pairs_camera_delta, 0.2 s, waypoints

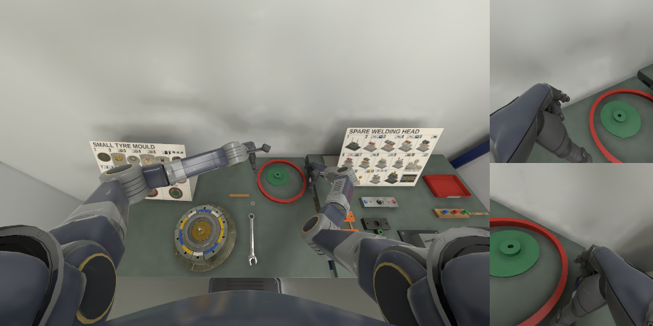R 327 70 893, -24 54 80, 0 -83 56, 72, tips 15 -13 123, 15 106 124, 6 43 75, -10 40 66, -21 39 60. L 46 -15 771, 33 53 78, -1 83 -56, 70, tips 15 12 123, 15 -102 125, 6 -43 75, -10 -40 66, -21 -39 60. Base. Head 0 56. Camera 831, 0 -56 -83

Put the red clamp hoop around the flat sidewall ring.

R: position x=+3 y=+3 z=+3 rotation rx=+0.0 ry=+0.3 rz=-0.2 grip=-1 thumb thumb_x=+0 thumb_y=+0 thumb_z=+0 index index_x=+0 index_y=+0 index_z=+0 middle middle_x=+0 middle_y=+0 middle_z=+0 ring ring_x=+0 ring_y=+1 ring_z=+1 little little_x=+0 little_y=+0 little_z=+0 | L: position x=+16 y=+22 z=+32 rotation rx=+0.3 ry=+0.4 rz=-0.3 grip=-1 index index_x=+0 index_y=-4 index_z=-2 middle middle_x=+0 middle_y=+0 middle_z=+0 ring ring_x=+0 ring_y=+0 ring_z=+0 little little_x=-1 little_y=+0 little_z=-1 | base forward=+0 left=+0 turn_left=+0.0
